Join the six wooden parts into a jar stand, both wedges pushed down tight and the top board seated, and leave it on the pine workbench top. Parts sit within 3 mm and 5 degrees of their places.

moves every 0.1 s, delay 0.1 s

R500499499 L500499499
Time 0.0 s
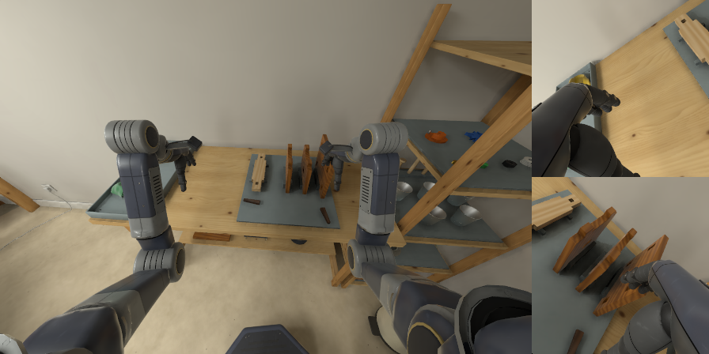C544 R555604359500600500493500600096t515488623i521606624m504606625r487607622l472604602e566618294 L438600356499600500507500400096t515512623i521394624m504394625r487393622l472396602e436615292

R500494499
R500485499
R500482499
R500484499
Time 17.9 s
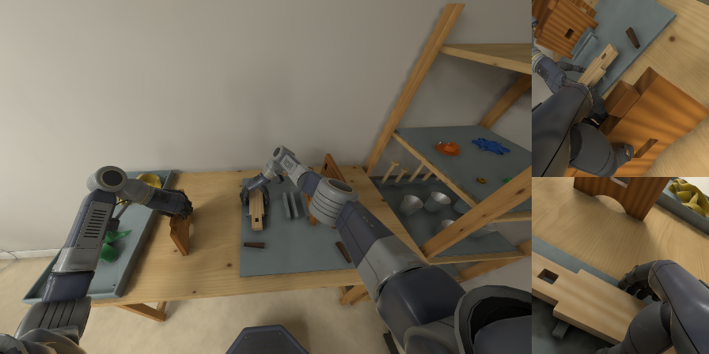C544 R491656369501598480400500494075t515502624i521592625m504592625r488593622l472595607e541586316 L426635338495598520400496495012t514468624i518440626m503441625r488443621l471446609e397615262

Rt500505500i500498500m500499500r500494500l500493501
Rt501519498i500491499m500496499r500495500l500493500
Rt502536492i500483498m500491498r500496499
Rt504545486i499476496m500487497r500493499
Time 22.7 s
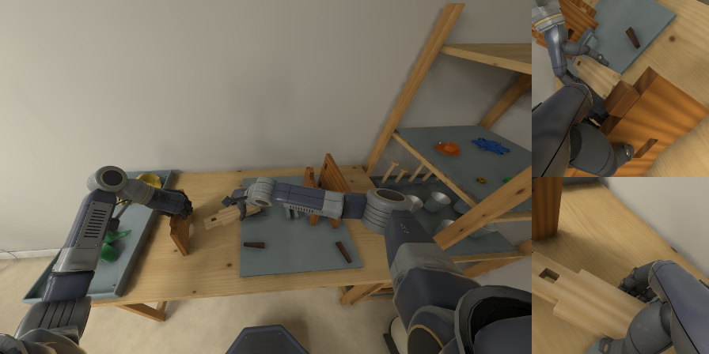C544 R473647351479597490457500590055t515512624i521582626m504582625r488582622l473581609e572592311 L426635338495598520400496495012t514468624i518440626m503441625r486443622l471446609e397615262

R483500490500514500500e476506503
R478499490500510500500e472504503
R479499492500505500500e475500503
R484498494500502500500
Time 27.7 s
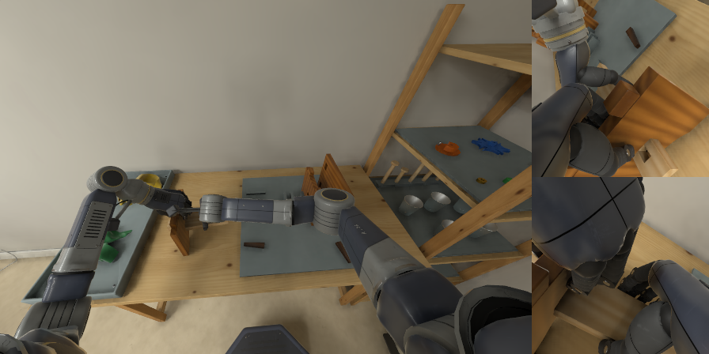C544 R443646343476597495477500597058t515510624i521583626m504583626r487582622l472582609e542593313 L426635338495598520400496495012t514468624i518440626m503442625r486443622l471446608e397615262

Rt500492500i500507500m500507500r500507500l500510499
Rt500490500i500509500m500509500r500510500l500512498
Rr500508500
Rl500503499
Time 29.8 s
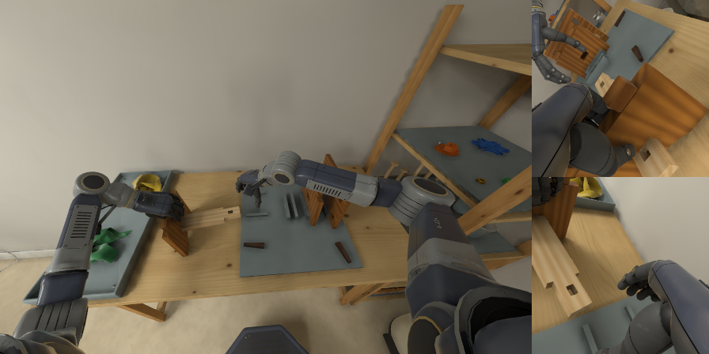C544 R490625354490599501425491566080t515499624i521594626m504594626r487595622l473596607e588580308 L420635337518596522402517506012t515468624i519439627m503442625r488445621l470447609e396615261

R543491510504483496500 L495502498501504496500
R543491509504483496500 L496502499500503497500
R543491509504484497500
R543491510504483497500e516500487
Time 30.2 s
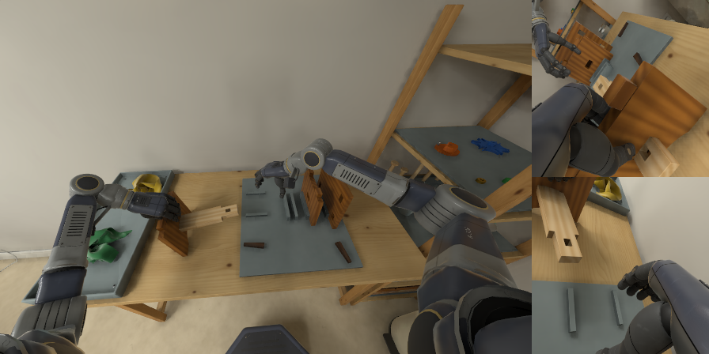C544 R507621358494600505412492547080t515499624i521594626m504594626r487595622l473596607e597580303 L419636337524595522403522509012t516467624i519439627m503442625r487446621l473446610e396614262

R543492510505483496500e512498490 L501502499500501500500
R542492509505483496500e509499492
R541492508504483496500e506498495
R541491508504484496500e505497496
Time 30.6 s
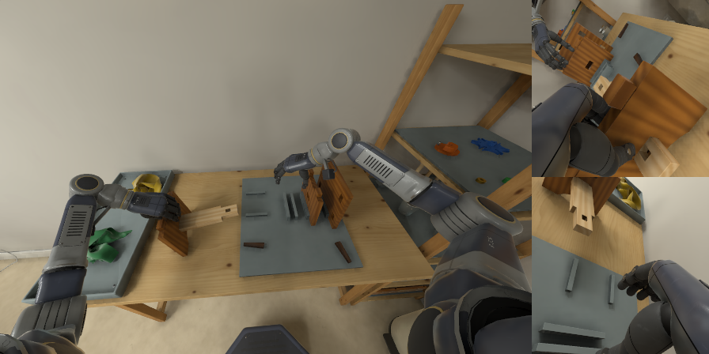C544 R526618362497599511403494522080t515499624i521594626m504594626r487595622l473596607e603580297 L419635337524594522403522510012t516467624i519439627m503442625r487446621l473446610e396614262

R538492507504485496500e503496498
R534494506504487497500e502495499 Lt499471488
R526495505503489498500
R520496504502492498500
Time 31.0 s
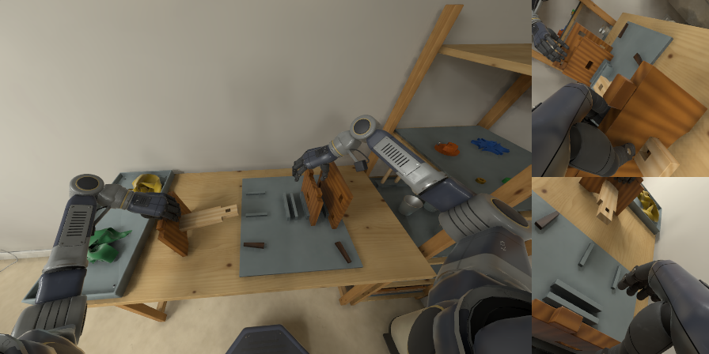C544 R543615366498599517400498498080t515499624i521594626m504594626r487595622l473596607e605578295 L419636337524595522403522510012t516467624i519439627m503442625r487446621l473446610e396614262

R512498502501495498500
R505499500
hold
hold
hold
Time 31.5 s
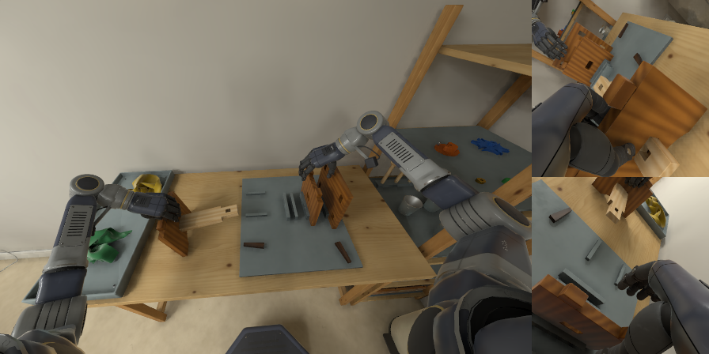C544 R547614367499598517400500494080t515499624i521594626m504594626r487595622l473596607e605578295 L419636337524595522403522510012t516467624i519439627m503442625r487446621l473446610e396614262

hold
R499500500
hold
R499500499
Lt498471488m501505498r500501500
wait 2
R500513500t500509500i500494500m500492500r500492500l500493502 L500502499
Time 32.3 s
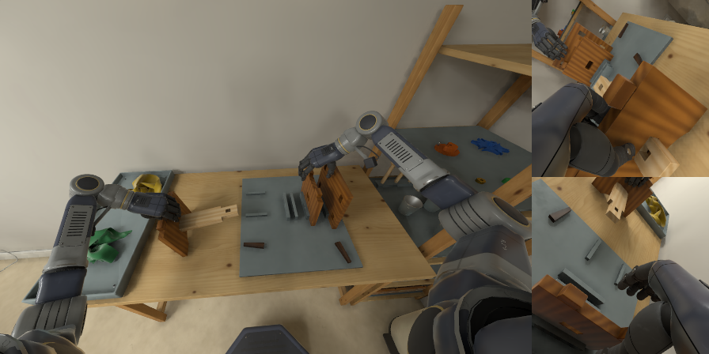C544 R547614367499598517400500494080t515499624i521594626m504594626r487595622l473596607e605578295 L419636337524595522403522510012t516467624i519439627m503442625r487445621l473446610e396614262

R500527500t500512500i500490500m500488500r500489500l500489502 L499502499
R499532500t500512500i500490500m500488500r500489500l500490502e497514499
R499531501t500511500i500490500m500489500r500488500l500494500e497512499 L499502499
R499527500t500509500i500491500m500495500r500495500l500495500e497512499 L498502499
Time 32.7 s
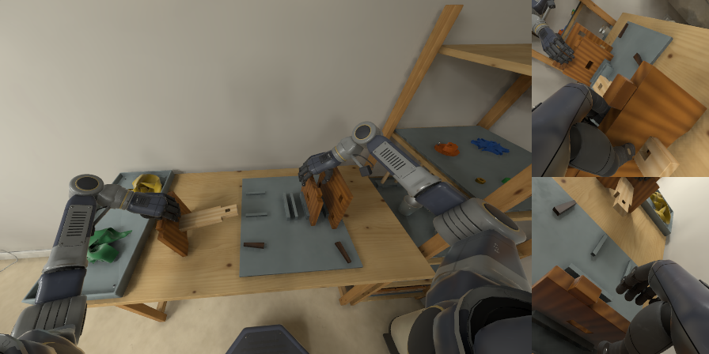C544 R546624367499599517400500494059t515510624i521585626m504583626r487584622l473585609e604582295 L418636337524594522403522510012t516467624i519439627m503442625r487445621l473446610e396614262

R499521499t500503500i500496500m500495500r500495500l500495500 L498502499
R500511499t500502500i500496500l500496500
R500503499t500502499i500497499m500498499
Rt501511498i500492499m500496499
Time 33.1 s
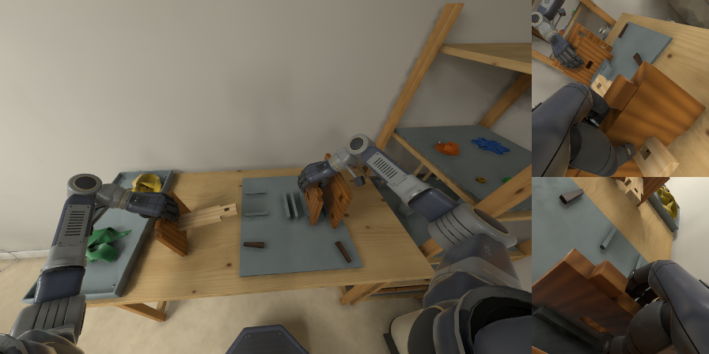C544 R546633368499598517400500494045t515517624i521577626m504576626r487577622l473579609e603586294 L418635337524594522403522510012t516467624i519439627m503442625r487445621l473446610e396614262

Rt500501500i500500499m499500500
Rt500501500i500497500m500497500r500495500l499496500
Rt499501501i500496500m500496500r500494500l499495500
Ri500496500r500494500l500495500
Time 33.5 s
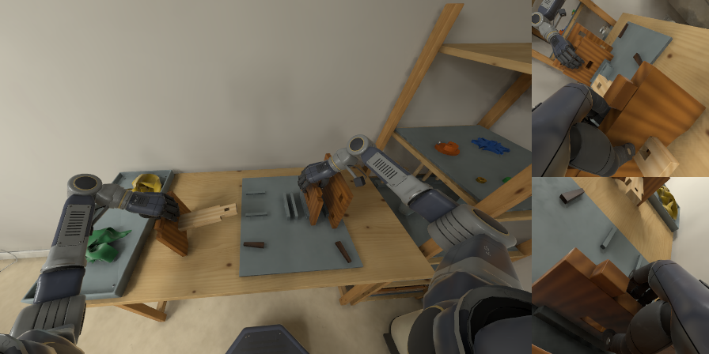C544 R546633368499598517400500494037t515521624i521573625m504574625r487575622l473577609e603586294 L418635337524594522403523510012t516467624i519439627m503442625r487445621l473446610e396614262

R500499499i500496500m500496500r500494500l500494500
Rt500504500i500496500m500496500r500494500l500494500
Rt500504500m500496500r500494500l500495500
Rt500504500i500496500m500496500r500494500l500495500
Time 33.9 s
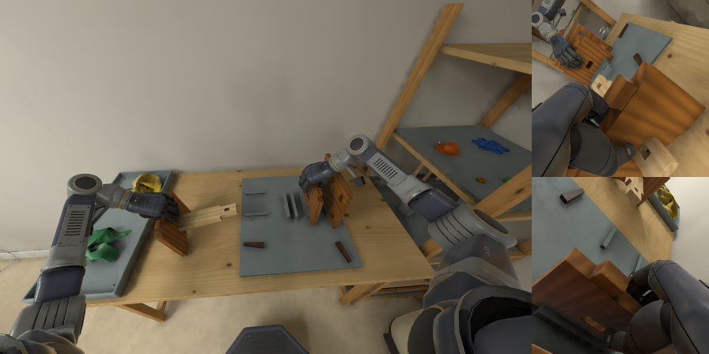C544 R546633367499598517400500494027t515525624i521566625m504567625r487566622l472569609e603586294 L418635337524594522403523510012t516467624i519439627m503442625r487445621l473446610e396614262

Rt500504500i500496500m500496500r500494500l500495500
Rt500504500i500496500m500496500r500494500l500495500
Rt500504500i500496500m500496500r500494500l500495500
Rt500499500i500496500m500496500r500499499l500495500
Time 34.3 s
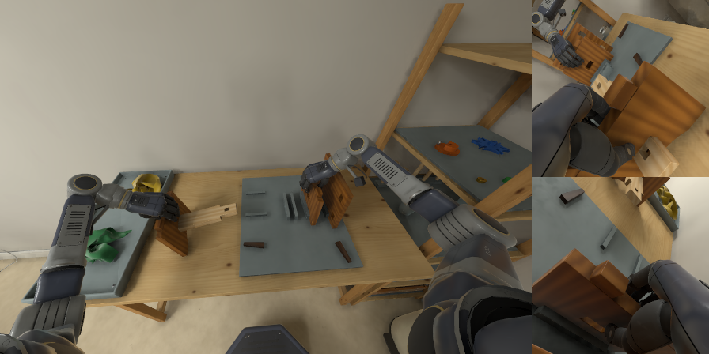C544 R546633367499598517400500494018t515529624i521562625m504563625r487560622l472563609e603586294 L418635337524594522403523510012t516467624i519439627m503442625r487445621l473446610e396614262

Ri500496500m500496500l500495500
Ri500496500m500496500l500495500
Rt500501500i500501500m500495500l500495500
Rt501508498i500498499m500499499l500498500
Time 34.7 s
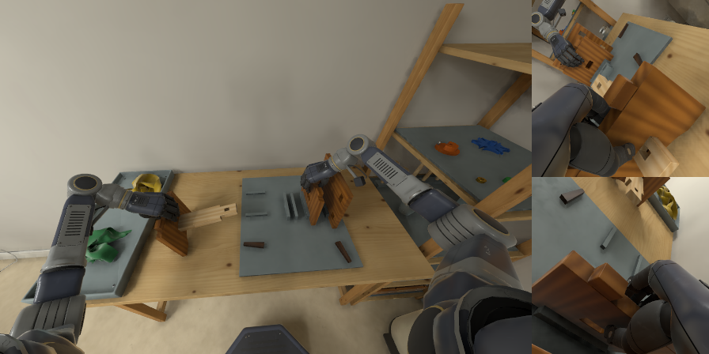C544 R546633367499598517400500494016t515527625i521558626m504558625r487559621l472557609e603586294 L418635337524594522403523510012t516467624i519439627m503442625r487445621l473446610e396614262

Rt502521494i499491497m500497498r500499500
R500498499t503533487i499485494m500494496r501497499
R500492499t504534486i499483493m501492496l501498499 Lt497471488m501505498
R500485500t504534486i499482493m501490496r500497499l501497499
R499478499r500497499
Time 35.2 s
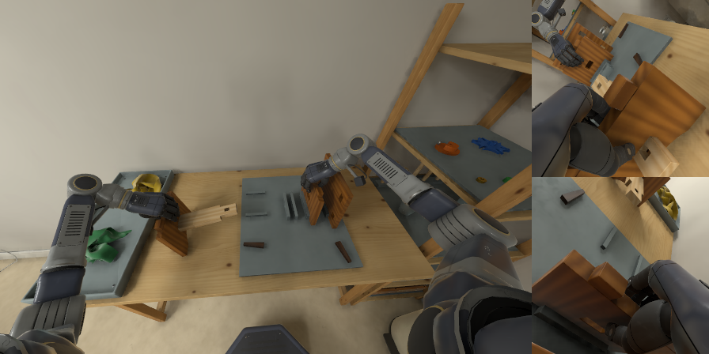C544 R546632367499598517400500494012t515530624i521558625m504558625r488558621l472557610e603586294 L418635337524594522403523510012t516467624i519439627m503442625r487445621l473446610e395614262

R499473498i500482492
R500473499
R500477499e501487503
R499486499e500490502
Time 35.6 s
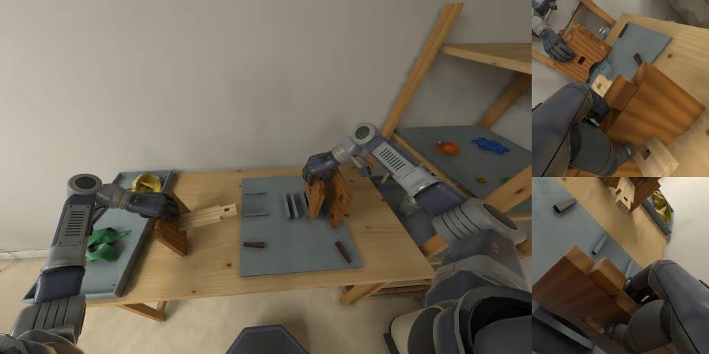C544 R547622367499598517400500494012t517531624i523558626m504557625r488557621l473555609e604582295 L418635337524594522403523510012t516467624i519439627m503442625r487445621l473446610e396614262

hold
Rt500533485
hold
R498499498
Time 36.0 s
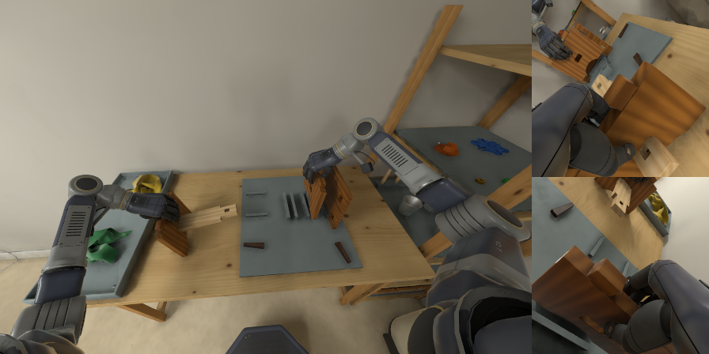C544 R546619367499598517400500494012t517531624i523558625m504557625r488557621l473555609e604580295 L418636337524594522403523510012t516467624i519439627m503442625r487445621l473446610e396614262

R485499495500499499500 L499501499
R471500491500497497500 L499500499
R460501487501496496500e489497512 L498500498
R455501484501496496500i496480491l501498499e487496514 L498500497
